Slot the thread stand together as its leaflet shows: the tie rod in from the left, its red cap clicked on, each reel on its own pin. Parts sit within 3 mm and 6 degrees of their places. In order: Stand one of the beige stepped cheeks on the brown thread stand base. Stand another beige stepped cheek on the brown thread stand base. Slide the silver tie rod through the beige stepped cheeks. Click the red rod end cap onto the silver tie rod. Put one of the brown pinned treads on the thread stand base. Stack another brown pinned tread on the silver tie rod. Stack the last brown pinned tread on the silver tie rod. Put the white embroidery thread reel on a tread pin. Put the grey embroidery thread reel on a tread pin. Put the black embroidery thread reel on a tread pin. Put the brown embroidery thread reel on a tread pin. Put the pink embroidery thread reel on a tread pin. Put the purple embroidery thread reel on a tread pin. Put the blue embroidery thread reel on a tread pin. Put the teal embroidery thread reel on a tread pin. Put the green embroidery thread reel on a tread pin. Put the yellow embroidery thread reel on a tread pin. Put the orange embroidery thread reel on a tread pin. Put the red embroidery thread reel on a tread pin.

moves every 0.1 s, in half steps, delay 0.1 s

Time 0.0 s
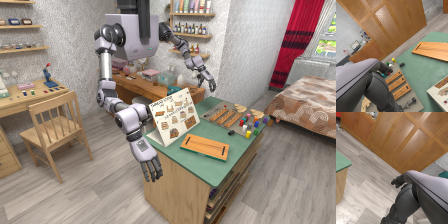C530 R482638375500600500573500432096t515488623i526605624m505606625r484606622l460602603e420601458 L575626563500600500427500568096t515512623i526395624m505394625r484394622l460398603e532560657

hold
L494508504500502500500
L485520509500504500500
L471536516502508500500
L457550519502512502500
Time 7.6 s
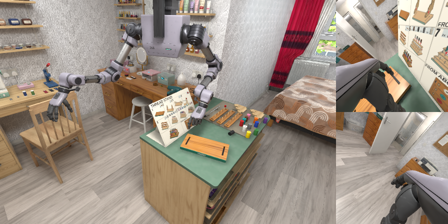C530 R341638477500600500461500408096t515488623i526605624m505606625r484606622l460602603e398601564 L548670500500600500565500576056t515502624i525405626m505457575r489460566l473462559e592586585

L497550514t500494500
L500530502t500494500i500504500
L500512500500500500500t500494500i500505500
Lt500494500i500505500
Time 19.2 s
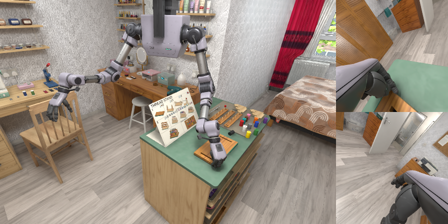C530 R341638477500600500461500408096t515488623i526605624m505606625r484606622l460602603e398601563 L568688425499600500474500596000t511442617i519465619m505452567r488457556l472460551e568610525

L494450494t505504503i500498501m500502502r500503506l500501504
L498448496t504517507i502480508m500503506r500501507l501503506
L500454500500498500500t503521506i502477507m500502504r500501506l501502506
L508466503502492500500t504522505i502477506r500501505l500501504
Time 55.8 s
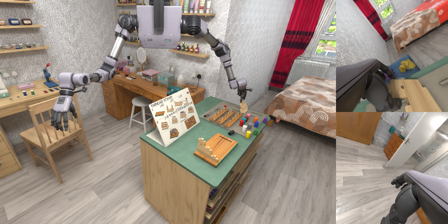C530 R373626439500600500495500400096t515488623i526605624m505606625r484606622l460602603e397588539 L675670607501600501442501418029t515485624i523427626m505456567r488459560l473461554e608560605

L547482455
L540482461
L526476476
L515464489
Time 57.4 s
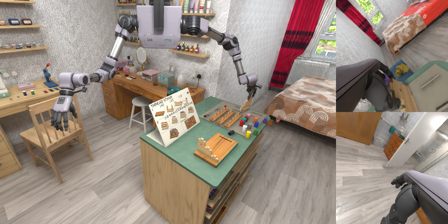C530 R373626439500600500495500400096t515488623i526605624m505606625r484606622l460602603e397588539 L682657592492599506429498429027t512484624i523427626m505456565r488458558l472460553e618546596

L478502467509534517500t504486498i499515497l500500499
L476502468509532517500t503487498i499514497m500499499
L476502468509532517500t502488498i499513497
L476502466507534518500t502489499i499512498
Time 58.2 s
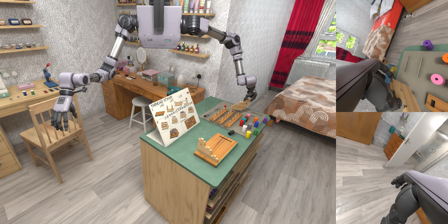C530 R373626439500600500495500400096t515488623i526605624m505606625r484606622l460602603e397588539 L671657579475593529406484470029t515485624i523427626m505455563r488457556l472460551e621543593

L472500466509532515500i499510498
L472500466509534515500
L472500466507534518500
L470498466507534518500
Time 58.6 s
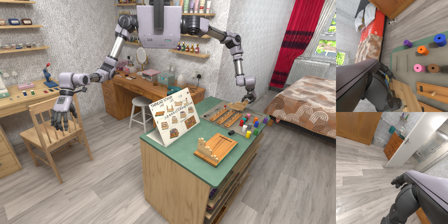C530 R373626439500600500495500400096t515488623i526605624m505606625r484606622l460602603e397588539 L665657572474587541404474493029t514485624i523427626m505455563r488457556l472460551e621543591

L470498466507534516500
L470498468507532516500
L470498466505532516500
L470498464505534516500
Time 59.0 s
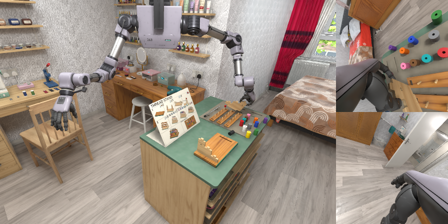C530 R373626439500600500495500400096t515488623i526605624m505606625r484606622l460602603e397588539 L658657565475581553409462516029t514485624i523427626m505455563r488457556l472460551e622542589

L470498464505534516500
L470498466505534516500
L470498466505534516500
L470500464503534516500
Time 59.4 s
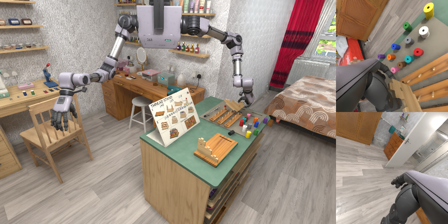C530 R373626439500600500495500400096t515488623i526605624m505606625r484606622l460602603e397588539 L652656558481577562421451537029t514485624i523427626m505455563r488457556l472460551e622543588

L469500462501536516500
L469498462501536516500
L470498464501534516500
L468498464501534516500
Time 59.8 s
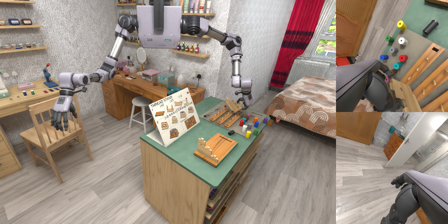C530 R373626439500600500495500400096t515488623i526605624m505606625r484606622l460602603e397588540 L645656550490574567439442555029t514485624i523427626m505455563r488457556l472460551e621546587

L468498464501534514500
L470498466499534514500
L472498464499534514500
L472498464499534514500
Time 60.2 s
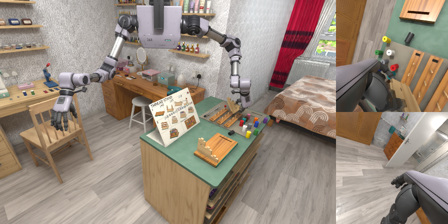C530 R373626439500600500495500400096t515488623i526605624m505606625r484606622l460602603e397588540 L639655542500573569462437567029t514485624i523427626m505455563r488457556l472460551e620549586

L470500466499534514500
L472498470499532514500
L483498479499520510500
L495500492
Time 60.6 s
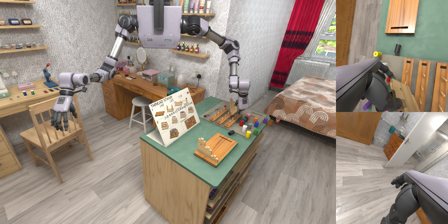C530 R373626439500600500495500400096t515488623i526605624m505606625r484606622l460602603e397588540 L633655535510574567488434574029t514485624i523427626m505455563r488457556l472460551e619553586

hold
hold
L487498487498516504500
L474498472497530510500
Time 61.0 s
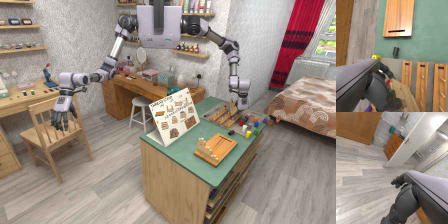C530 R373626439500600500495500400096t515488623i526605624m505606625r484606622l460602603e397588539 L632655534510574566491434575029t514485624i523427626m505455563r488457556l472460551e618554585

L470498466497534514500
L470498468497536514500
L470498470497536514500
L470498470497534514500
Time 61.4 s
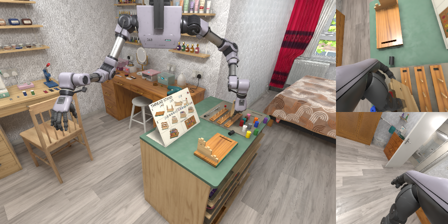C530 R373626439500600500495500400096t515488623i526605624m505606625r484606622l460602603e397588539 L627655527519577561515437576029t514485624i523427626m505455563r488457556l472460551e616558584

L470500470497534514500
L472500470497534514500
L470498472497536514500
L472498472495536512500
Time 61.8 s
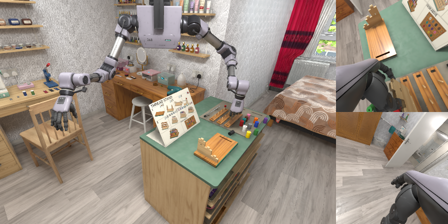C530 R373626439500600500495500400096t515488623i526605624m505606625r484606622l460602603e397588540 L620655520526581553542442570029t514485624i523427626m505455563r488457556l472460551e614563582

L472500472495534514500
L472500474497534514500
L474498474495534514500
L472498476495534514500
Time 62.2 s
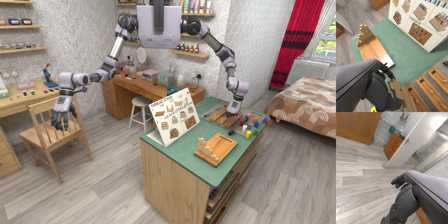C530 R373626439500600500495500400096t515488623i526605624m505606625r484606622l460602603e397588540 L614655514530586542564449557029t514485624i523427626m505455563r488457556l472460551e610569579

L474498476495534512500
L474498476495534512500
L476498478495536514500
L476498478495536514500
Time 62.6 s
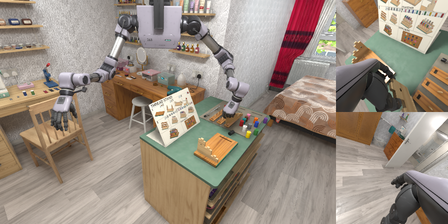C530 R373626439500600500495500400096t515488623i526605624m505606625r484606622l460602603e397588540 L608655508531590530582459540029t514485624i523427626m505455563r488457556l472460551e607573576

L477498480495534514500
L477498480495534514500
L479498479495534514500
L479498481495534514500
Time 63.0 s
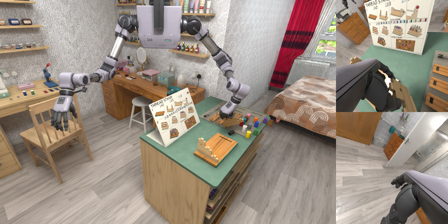C530 R373626439500600500495500400096t515488623i526605624m505606625r484606622l460602603e397588540 L603654503527594519594470517029t514485624i523427626m505455563r488457556l472460551e604577571

L481498481495534512500
L483498483495534512500
L483498485493534514500
L485496487493534514500
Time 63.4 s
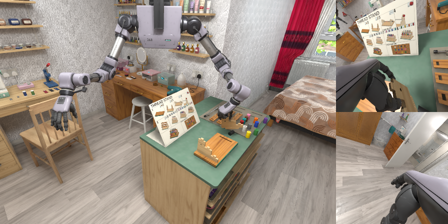C530 R373626439500600500495500400096t515488623i526605624m505606625r484606622l460602603e397588540 L598654499521598508598480493029t514485624i523427626m505455563r488457556l472460551e600581566

L485496487495534514500
L487496487495534514500
L489498489493534514500
L491498493493534514500
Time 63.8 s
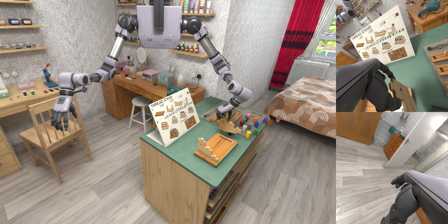C530 R373626439500600500495500400096t515488623i526605624m505606625r484606622l460602603e397588540 L595653496510599499594490468029t514485624i523427626m505455563r488457556l472460551e597583560

L491500493495534512500
L491504493495530512500t503490499
L494520494497520508500
L498532498498510504500
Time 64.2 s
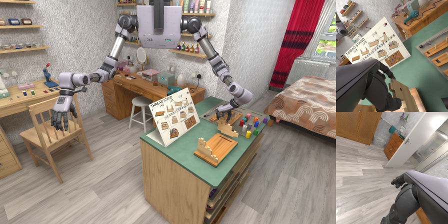C530 R373626439500600500495500400096t515488623i526605624m505606625r484606622l460602603e397588540 L592654494499600493584498446029t514485624i523427626m505455563r488457556l472460551e594585555

L498524500
Lt501488499i499511498
hold
L500500500
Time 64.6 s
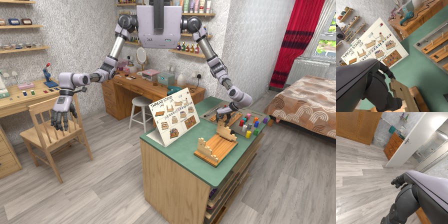C530 R373626439500600500495500400096t515488623i526605624m505606625r484606622l460602603e397588540 L592658493496600493582499442029t515485625i523427626m505455563r488457556l472460551e590587553

L500502500500502500500t501490499
L502508498498502502500t501491499i499510498
L502514498496502502500t501492499i499509498
L502516500
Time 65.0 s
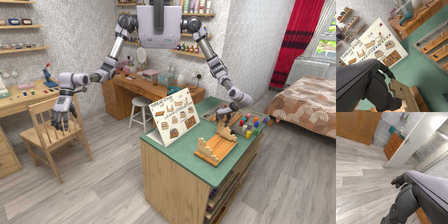C530 R373626439500600500495500400096t515488623i526605624m505606625r484606622l460602603e397588539 L592659493495600492581499441029t515485625i523427626m505455563r488457556l472460551e590587552

L500514500498500500500m500501501
Lt501488499i499510498
L500502500t502486498i499511497
Li499512497m500500499
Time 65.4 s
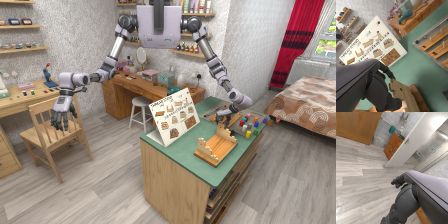C530 R373626439500600500495500400096t515488623i526605624m505606625r484606622l460602603e397588539 L592662493495599491581499441029t515485625i523428626m505455563r488457556l472460551e589588552

Lt501487498
Lt502484498i499514497
L500504500i499515497
L500510500
L500512498t502486498
L500510500t501487498i499514497
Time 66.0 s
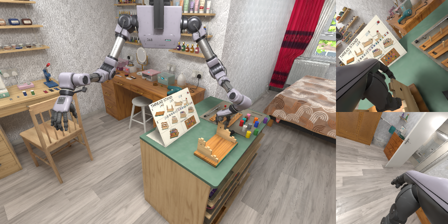C530 R373626439500600500495500400096t515488623i526605624m505606625r484606622l460602603e397588539 L592663493495599491581499441028t515484625i523427626m505455563r488457556l472460551e588588551

L500506500t501489498i499512497
Lt501492499i499509498
Lt501497500i500503500
Lt500499500i500499500
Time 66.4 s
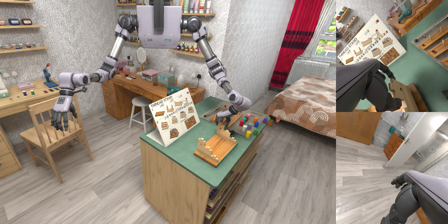C530 R373626439500600500495500400096t515488623i526605624m505606625r484606622l460602603e397588539 L592664493495599491581499441029t515486624i523427626m505455563r488457556l472460551e587588550

Lt500500501i500499500
Lt500501500i500499500
Li500499500
Lt500502499i500497500
Lt501505500i501492500m500501503r500501503l500501502
Lt500507500i501491500m500501507r500501505l500501504
Lt500504500m500501508r500501505l500501505
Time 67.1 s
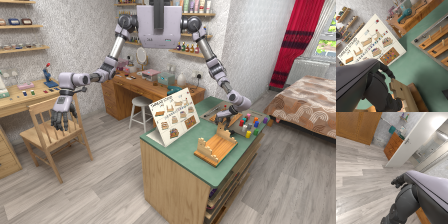C530 R373626439500600500495500400096t515488623i526605624m505606625r484606622l460602603e397588539 L592664493495599491581499441035t515489624i523422626m505456563r488457557l472460552e587588550

Lt500501500m500500506r500501505l500501505
Lm500500505r500501504l500501504
Lr500501504
Lr500501502
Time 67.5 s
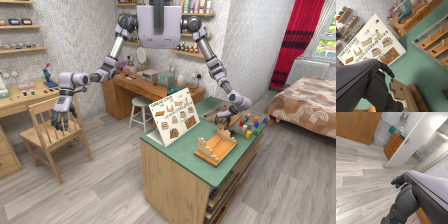C530 R373626439500600500495500400096t515488623i526605624m505606625r484606622l460602603e397588539 L592664493495599491581499441041t515493624i524416626m505457572r489459564l473462558e587588550

hold
hold
L500476500
L500454502
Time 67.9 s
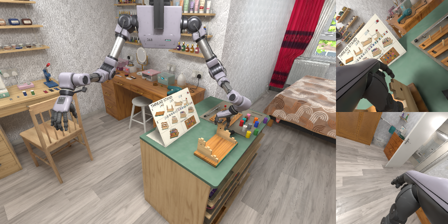C530 R373626439500600500495500400096t515488623i526605624m505606625r484606622l460602603e397588539 L592664493495599491581499441041t515492624i524416626m505457574r489460566l473462559e587588550

L503448510
L503456522500502500500
L505476550502504500500
L505502576504506500500
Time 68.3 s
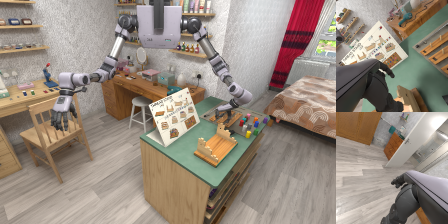C530 R373626439500600500495500400096t515488623i526605624m505606625r484606622l460602603e397588539 L593654497496599490580498440041t515492624i524415626m505457574r489460566l473462559e594585557

L504518590506506500500
L502526594506504500500
L500528594504504500500
L500528592504504498500
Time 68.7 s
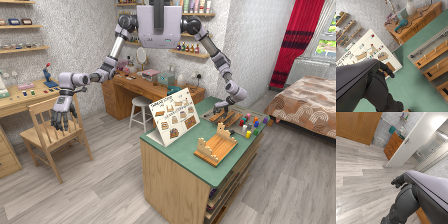C530 R373626439500600500495500400096t515488623i526605624m505606625r484606622l460602603e397588539 L594658516497600495578499437041t515492624i524415626m505457574r489460566l473462559e601580572

L499522574
L499514550502502500500
L500508524
hold
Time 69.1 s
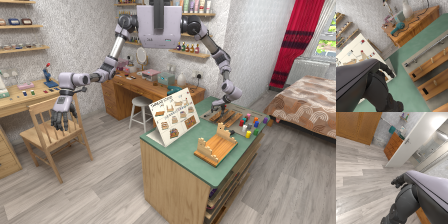C530 R373626439500600500495500400096t515488623i526605624m505606625r484606622l460602603e397588539 L594662531498600496577500436041t515492624i524415626m505457574r489460566l473462559e605575583

L500500500
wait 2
Lt500502500i500497500m500500504
Lt500508501i501490501m500495523
Lt500515500i501487500m500473543
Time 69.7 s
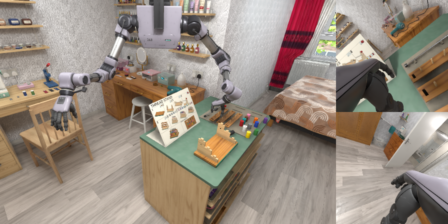C530 R373626439500600500495500400096t515488623i526605624m505606625r484606622l460602603e397588539 L594662531497600496577500436042t515493625i524415626m505457575r489460566l473462559e605575583

Lt500516498i502484498m500448543
Lt500511498i501489498m500446525
Lm500467506
Lm500484500
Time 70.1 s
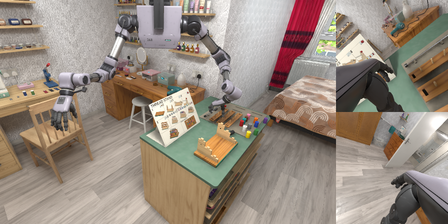C530 R373626439500600500495500400096t515488623i526605624m505606625r484606622l460602603e397588539 L594662531497600496577500436092t515510624i526396625m505410625r489460566l473462559e605575583

hold
L500502504
L499506520502502500500
L499512542t500498501i500502501m500502500
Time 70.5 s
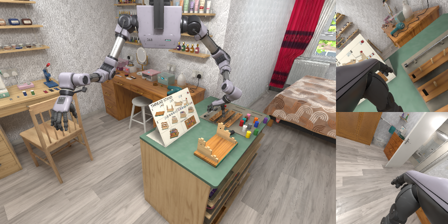C530 R373626439500600500495500400096t515488623i526605624m505606625r484606622l460602603e397588539 L594662531497600496577500436096t515512623i526395624m505394625r489460566l473462559e605575583

L499518568502502500500
L500522588502502498500t500494501m500501500
L500524596502504498500t500492501i500503501m500504500
L501524600504504498500t500489501i499507501m500507500
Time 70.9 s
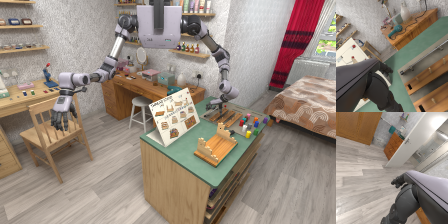C530 R373626439500600500495500400096t515488623i526605624m505606625r484606622l460602603e397588539 L593666545498600498576500434096t515510624i526396625m505396625r489460566l473462559e606571591

L498520598t500490500i499509500m500510500
L498518594502502500500i499509499m500510500
L499520582500504498500i499508499m500510500
L500522560t500498499i499509500m500510500
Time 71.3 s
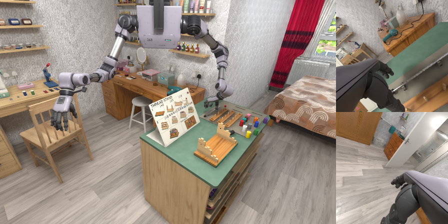C530 R373626439500600500495500400096t515488623i526605624m505606625r484606622l460602603e397588539 L593671567499600500574501433074t515496626i525407626m505406625r489460566l473462559e606565602

L498530536t500495500i499510500m500511500
L501534512t500491500i499511500m500511500
L498522500t500490500i499511500m500511500
Lt500490500i499511500m500511500
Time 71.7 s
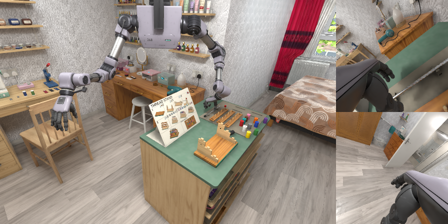C530 R373626439500600500495500400096t515488623i526605624m505606625r484606622l460602603e397588539 L593677575500600499573500432057t515491625i524419625m505420625r489460566l473462559e601567607

Lt500490500i500505500m500505500
L500500500t500490500i500505500m500505500
Lt500497499i500504499m500503499
Lt501486497i499511498m500510497r500500498l500500499
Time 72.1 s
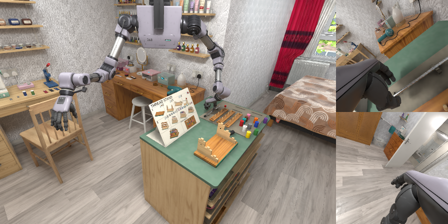C530 R373626439500600500495500400096t515488623i526605624m505606625r484606622l460602603e397588539 L593678575500600500573500432034t515479625i523429625m505429625r489460566l473462559e600569607

Lt500499500i500501500m500501500r500500501l500500501
L502512498t500498500i500499500m500500501r500500501l500500501
L504530498502498500500t500503501i500496501m500496501
L502536498
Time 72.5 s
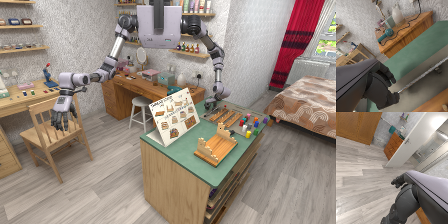C530 R373626439500600500495500400096t515488623i526605624m505606625r484606622l460602603e397588539 L594679575500600500573500432024t515473624i522434625m505434625r489460566l473462559e599570606

L500534500m500499500
L500522500
hold
L502502500
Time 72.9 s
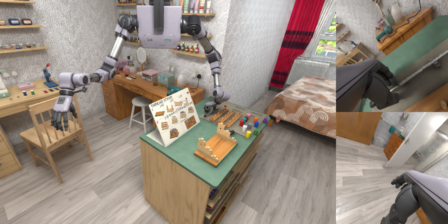C530 R373626439500600500495500400096t515488623i526605624m505606625r484606622l460602603e397588540 L594686575500600501574501433027t515474624i522432625m505432625r489460566l473462560e593576604

hold
Lt500498500i500502500m500502500
Lt500496500i500505500m500504500
Lt500496500m500504500
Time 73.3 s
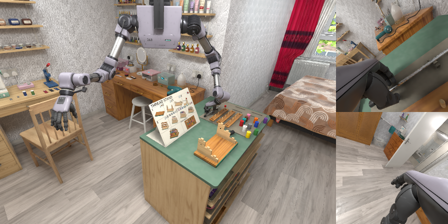C530 R373626439500600500495500400096t515488623i526605624m505606625r484606622l460602603e397588539 L594686575500600501574500433026t515474624i522433625m505433625r489460566l473462560e593577604

Lt500496500i500505500m500504500
Lt500497500i500505500m500504500
Lt500497500i500505500m500504500
Lt500497500i500505500m500504500
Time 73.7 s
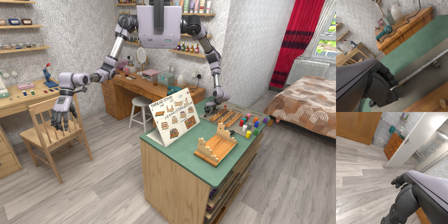C530 R373626439500600500495500400096t515488623i526605624m505606625r484606622l460602603e397588539 L594686575500600501574500433015t515469624i522439625m505438625r489460566l473462560e593577604

Lt500496500i500505500m500504500
Li499505500m500505500
Lt500496500i500501500m500505500
Lt500496500m500505500
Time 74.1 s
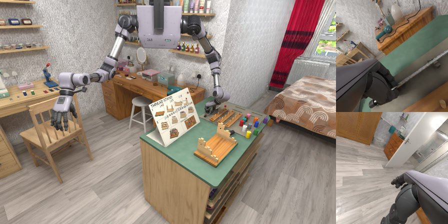C530 R373626439500600500495500400096t515488623i526605624m505606625r484606622l460602603e397588539 L594686575500600501574500433006t515465624i521444626m505443625r489460566l473462560e593577604

Lt500496499i500505499m500501499
Lt501490496i499509497m500504497r500500497l500500498
L500500500t501484494i499511496m500507495
Lm500508496r500500497l500500497
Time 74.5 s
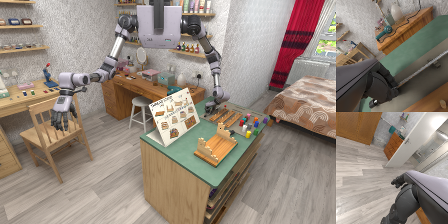C530 R373626439500600500495500400096t515488623i526605624m505606625r484606622l460602603e397588539 L594686575500600501574500433004t515464624i521445626m505444625r489460565l473462559e593577604

Lt502484494i499511496r500500497
Lr500500497l500500498
Lr500500497l500500498
hold
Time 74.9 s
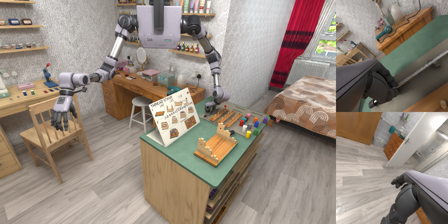C530 R373626439500600500495500400096t515488623i526605624m505606625r484606622l460602603e397588539 L594686575500600501574500433002t515463624i521445626m505445625r489460561l473462556e593577604

L500496500r500499497l500500498
L500484500
L502470500r500499498l500499498
L504450500
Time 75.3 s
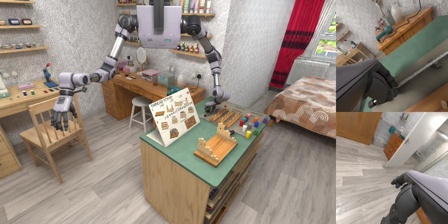C530 R373626439500600500495500400096t515488623i526605624m505606625r484606622l460602603e397588539 L594685575500600501574500433002t515463624i521446626m505445625r488459558l473462554e594575605

L502440500r500499499l500499498
L500444500
L498456500
L498476500r500499499l500499499
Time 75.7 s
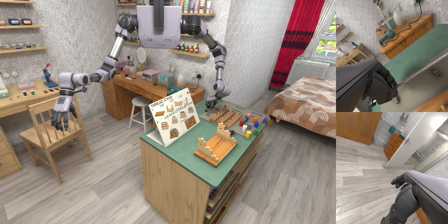C530 R373626439500600500495500400096t515488623i526605624m505606625r484606622l460602603e397588539 L594673575501600501574500433002t515463624i521446626m505445625r488458556l473461552e604563606

hold
L500500500
hold
L500500494498500500500
